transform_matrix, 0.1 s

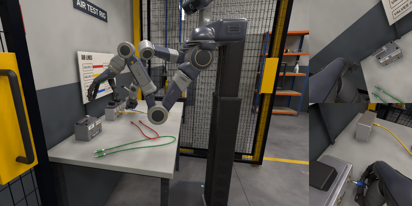R 546 -296 37, 43 18 -89, -12 -96 -25, 0, tips 17 37 105, 19 57 108, 7 45 63, -10 43 56, -22 42 51. L 499 237 262, 0 0 -100, -100 0 0, 96, tips 15 12 123, 21 -106 124, 4 -106 125, -13 -107 122, -28 -104 102. Base. Camera 210 941 430, 9 -96 -26, -100 -9 0
right matrix: 0.896 -0.119 0.428 0.546 -0.213 -0.960 0.179 -0.296 0.389 -0.252 -0.886 0.037; gripper: 0.000; thumb: 0.017 0.037 0.105; index: 0.019 0.057 0.108; middle: 0.007 0.045 0.063; ring: -0.010 0.043 0.056; little: -0.022 0.042 0.051
left matrix: 0.000 -1.000 -0.003 0.499 -1.000 0.000 -0.001 0.237 0.001 0.003 -1.000 0.262; gripper: 0.096; thumb: 0.015 0.012 0.123; index: 0.021 -0.106 0.124; middle: 0.004 -0.106 0.125; ring: -0.013 -0.107 0.122; little: -0.028 -0.104 0.102
base: 0.000 0.000 0.000

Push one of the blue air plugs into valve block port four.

right matrix: 0.879 -0.108 0.464 0.545 -0.210 -0.962 0.176 -0.296 0.427 -0.252 -0.868 0.036; thumb: 0.021 0.057 0.091; index: 0.023 0.036 0.092
left matrix: 0.000 -1.000 -0.001 0.498 -1.000 0.000 0.000 0.237 0.000 0.001 -1.000 0.262
base: 0.000 0.000 -0.001
